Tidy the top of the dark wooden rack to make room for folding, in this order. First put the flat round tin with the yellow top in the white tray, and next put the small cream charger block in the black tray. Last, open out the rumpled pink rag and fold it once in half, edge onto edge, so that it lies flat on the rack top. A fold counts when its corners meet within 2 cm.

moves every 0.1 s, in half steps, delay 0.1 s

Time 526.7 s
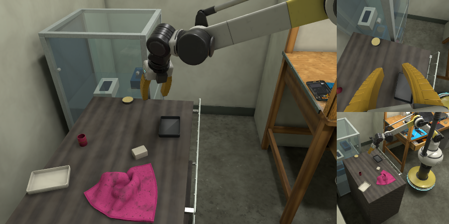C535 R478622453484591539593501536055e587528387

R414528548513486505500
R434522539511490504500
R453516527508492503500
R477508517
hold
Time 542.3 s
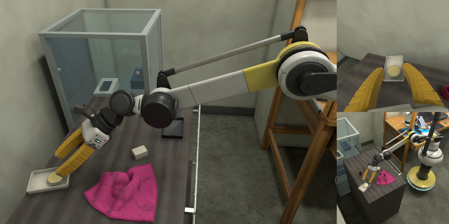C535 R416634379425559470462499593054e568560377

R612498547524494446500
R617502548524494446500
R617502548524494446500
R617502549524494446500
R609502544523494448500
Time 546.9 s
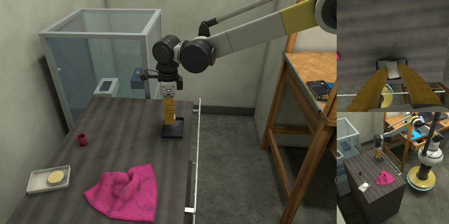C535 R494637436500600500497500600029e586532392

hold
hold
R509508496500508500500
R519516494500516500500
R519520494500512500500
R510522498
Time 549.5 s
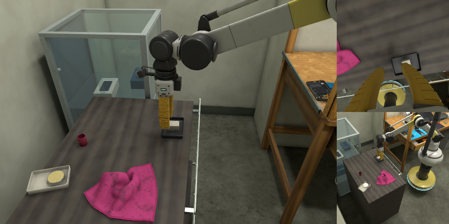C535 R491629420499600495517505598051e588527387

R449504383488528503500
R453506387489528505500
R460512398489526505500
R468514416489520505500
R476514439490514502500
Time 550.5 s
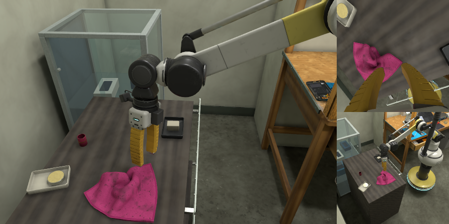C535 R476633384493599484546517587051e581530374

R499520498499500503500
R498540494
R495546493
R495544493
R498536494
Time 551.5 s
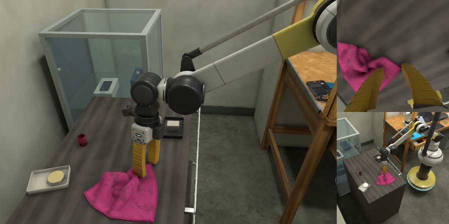C535 R477646386494599489546512588050e578536374

R519504538517500493500
R516504532515500494500
R511502519
hold
hold
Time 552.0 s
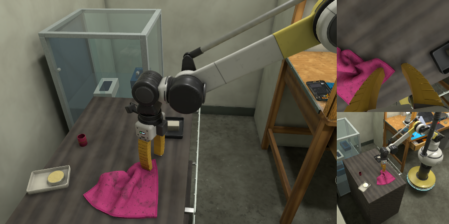C535 R481646394499600499546501589051e578535375

hold
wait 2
R505504511
R511504521502500499500
R515504530
R517504534
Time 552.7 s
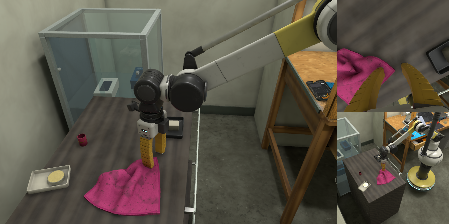C535 R483646397499600499546501589051e579535376

R517504534
R514500527
R505486511501502497500
R496472491501506497500
R486482469502508499500
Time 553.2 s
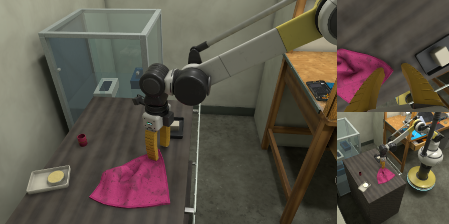C535 R485644402500600499547501588051e580533379

R482504458500506500500
R485520470500504500500
R494524487
R499516498
hold
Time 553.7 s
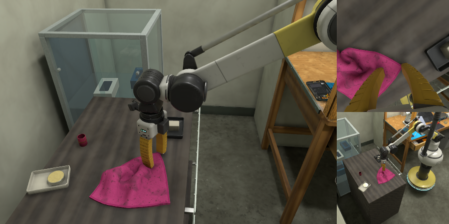C535 R482646396500600500551500586050e579535375

hold
R500504500500500500490
R500504500500500500490
R500504500500500500490
hold
R501504502502500499490
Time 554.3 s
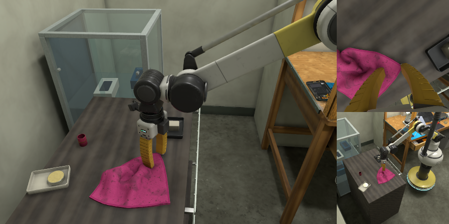C535 R482646396500600500551501586042e579535376

R501504502502500499490
R501504502500500500490
hold
hold
R500504500502500499490
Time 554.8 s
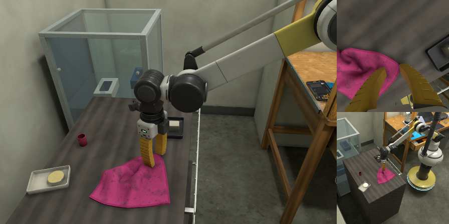C535 R482646396499600500551501586034e579535376

R501502502502500499490
R501502502499500498490
R501502502499500498490
R498502501500500500492
R500502500500500500493
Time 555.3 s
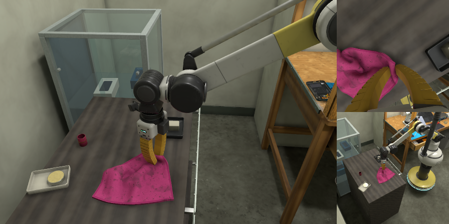C535 R483646396500600500551500586015e578535376

hold
hold
hold
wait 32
R500496500
R500478500
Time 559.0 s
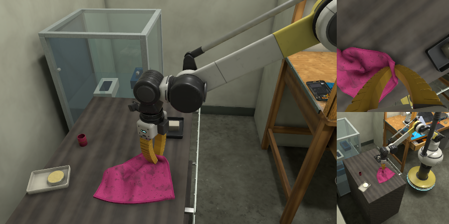C535 R483647396500600500551500586007e578535376

R501456502
R508432508500506500500
R513416514501516502500
R521408524501526502500
R527412527500534500500
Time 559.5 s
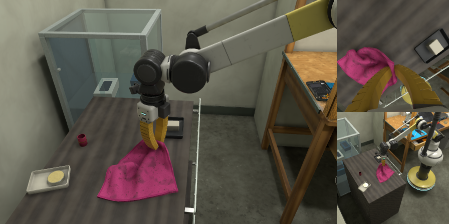C535 R484631398500600500557500582007e583528375

R530414533500540500500
R531412532500542500500
R530410528500540500500
R528410525499540498500
R528408520500540500500
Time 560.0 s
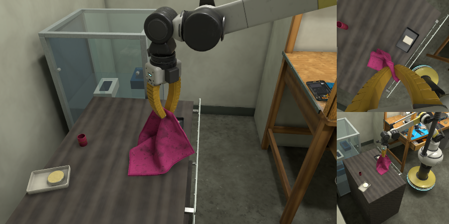C535 R492607406500600500582501557007e594516376

R525408513500538500500
R526408509502538499500
R522416506502536499500
R517432504500528500500
R512450502500520500500
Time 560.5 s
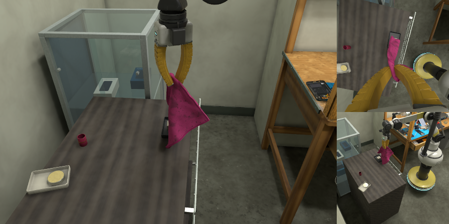C535 R498585409500600500596500528007e604509375

R504474500500510500500
hold
hold
hold
R500500500
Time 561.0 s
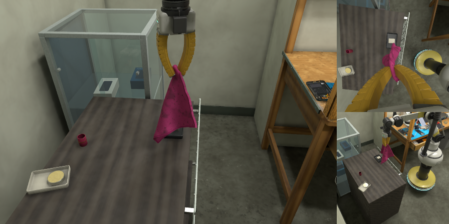C535 R500579409500600500598500520007e606507375

hold
hold
hold
hold
hold
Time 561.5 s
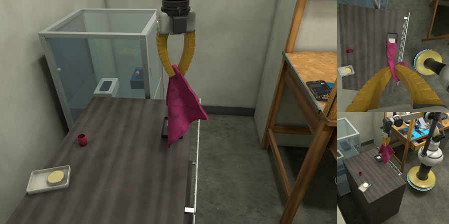C535 R500579409500600500598500520007e606507375

hold
hold
hold
hold
hold
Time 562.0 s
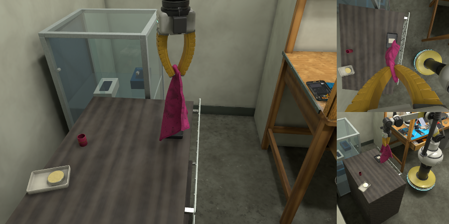C535 R500579409500600500598500520007e606507375

hold
hold
hold
hold
hold
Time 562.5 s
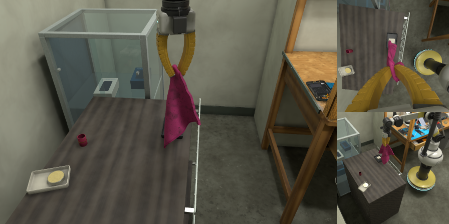C535 R500579409500600500598500520007e606507375

hold
hold
hold
hold
hold
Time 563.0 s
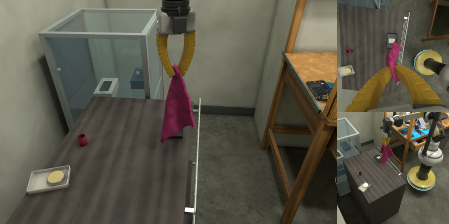C535 R500579409500600500598500520007e606507375

hold
hold
hold
hold
hold
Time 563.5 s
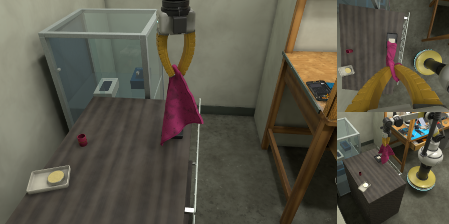C535 R500579409500600500598500520007e606507375

hold
hold
hold
hold
hold
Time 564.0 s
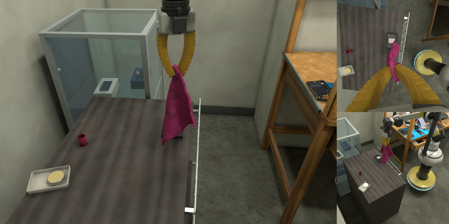C535 R500579409500600500598500520007e606507375

hold
hold
hold
hold
hold
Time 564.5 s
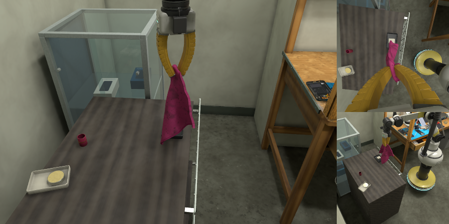C535 R500579409500600500598500520007e606507375

hold
hold
hold
hold
hold
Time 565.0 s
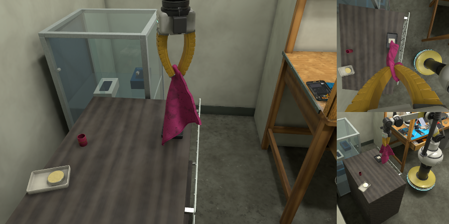C535 R500579409500600500598500520007e606507375

hold
hold
hold
hold
hold
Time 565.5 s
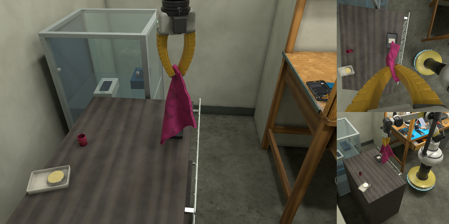C535 R500579409500600500598500520007e606507375

hold
hold
hold
hold
hold
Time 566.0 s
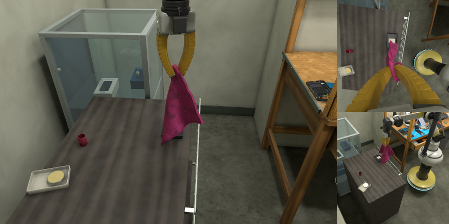C535 R500579409500600500598500520007e606507375

hold
hold
hold
hold
hold
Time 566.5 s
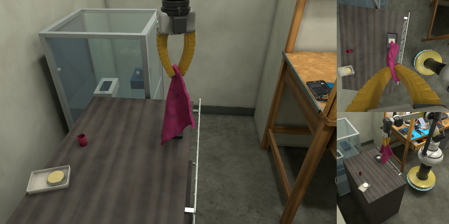C535 R500579409500600500598500520007e606507375

hold
hold
hold
hold
hold
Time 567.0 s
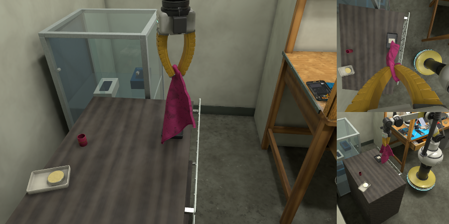C535 R500579409500600500598500520007e606507375

hold
hold
hold
hold
hold
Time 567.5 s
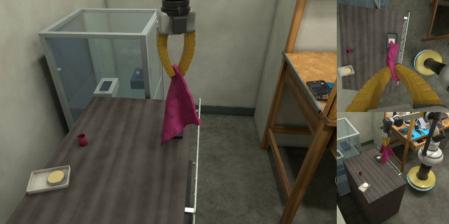C535 R500579409500600500598500520007e606507375

hold
R497498519500496500500
R493498538503488501500
R488500558503482503500
R485498570503478503500
R485498581503476503500
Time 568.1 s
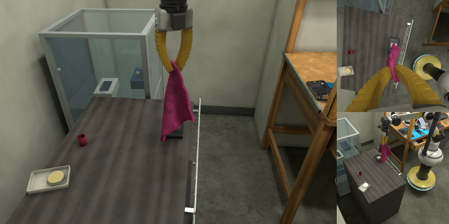C535 R498578418499600501596501529007e604509378

R485500587506474504500
R486500584506474504500
R487502586506474504500
R488504588506474504500
R490504587506472504500
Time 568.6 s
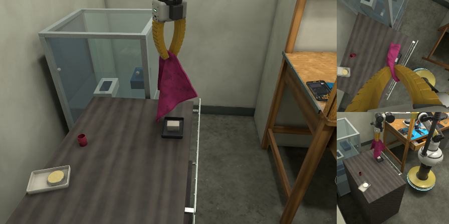C535 R494578438496600504587502549007e598517387

R492506586506472504500
R493508584506472504500
R493508579506474504500
R496510571504476505500
R496508556504480505500
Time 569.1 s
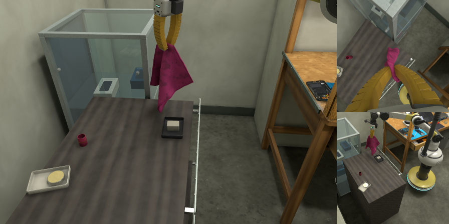C535 R492580460491599506572502569007e592529399

R498506540503486503500
R498502520
hold
R500500500503500501500
hold
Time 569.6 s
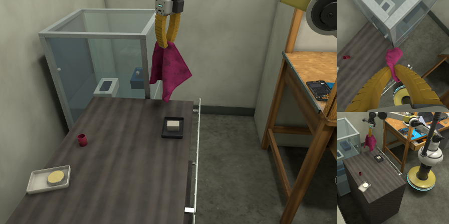C535 R492581470489599507564502577007e589537404

hold
R500500500
hold
hold
hold
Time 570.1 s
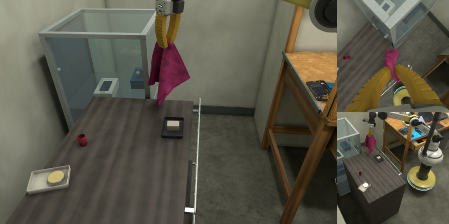C535 R492581470488599508564501577007e590535403

hold
hold
hold
hold
hold
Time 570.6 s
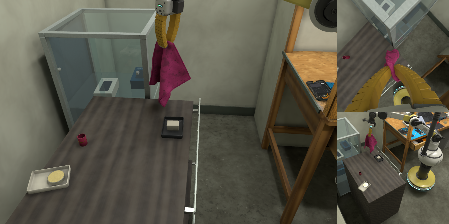C535 R492581470489599508564501577007e590535403

hold
hold
hold
hold
hold
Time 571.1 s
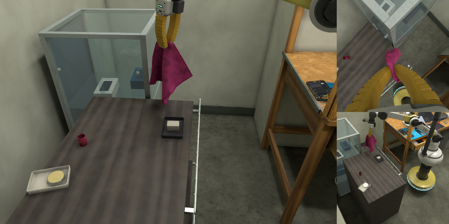C535 R492581470489599508564501577007e590535403

hold
hold
hold
hold
hold
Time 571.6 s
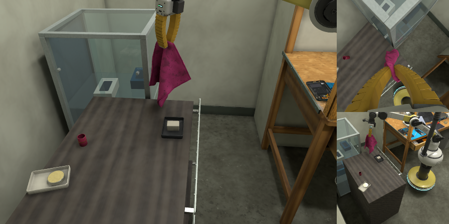C535 R492581470489599508564501577007e590535403

hold
hold
hold
hold
hold
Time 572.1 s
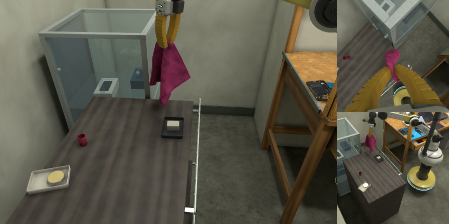C535 R492581470489599508564501577007e590535403

hold
hold
hold
hold
hold
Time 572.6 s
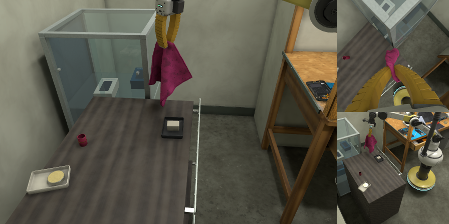C535 R492581470489599508564501577007e590535403

hold
hold
hold
hold
hold
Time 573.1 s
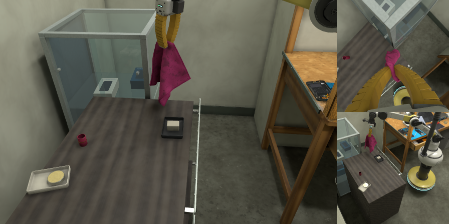C535 R492581470489599508564501577007e590535403

hold
hold
hold
hold
hold
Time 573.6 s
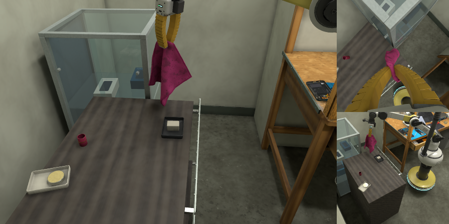C535 R492581470489599508564501577007e590535403

hold
hold
hold
hold
hold
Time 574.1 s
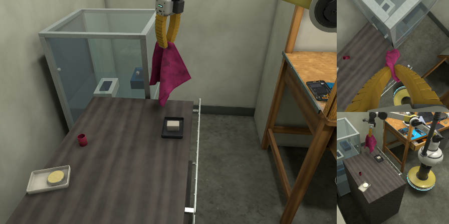C535 R492581470489599508564501577007e590535403

hold
hold
hold
hold
hold
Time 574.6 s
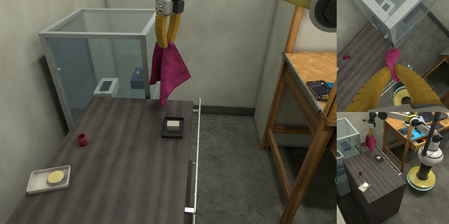C535 R492581470489599508564501577007e590535403

hold
hold
hold
hold
hold
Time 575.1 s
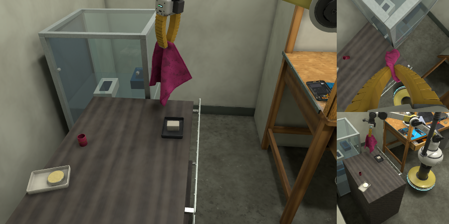C535 R492581470489599508564501577007e590535403

hold
hold
hold
hold
hold
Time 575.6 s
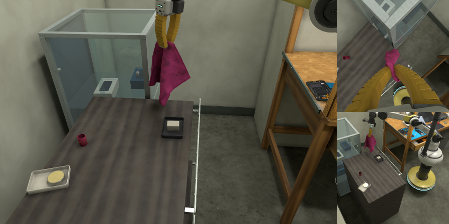C535 R492581470489599508564501577007e590535403

hold
hold
hold
hold
hold
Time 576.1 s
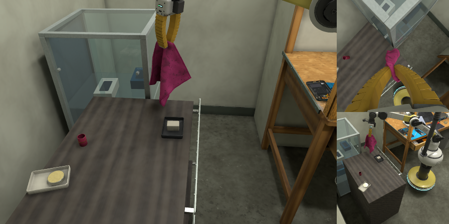C535 R492581470489599508564501577007e590535403

hold
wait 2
R482512488496500506500
R462526477490500511500
R444542466483500516500
R438556457474502520500
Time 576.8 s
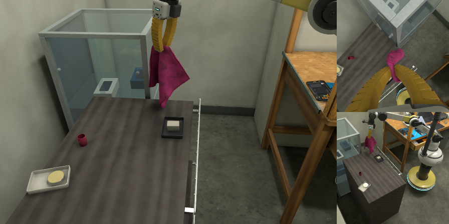C535 R488584467485599505564506577007e589536403

R438566448463504520500
R442570447460504518500
R447570442470502511500
R452566436485502506500
R454564429500502500500
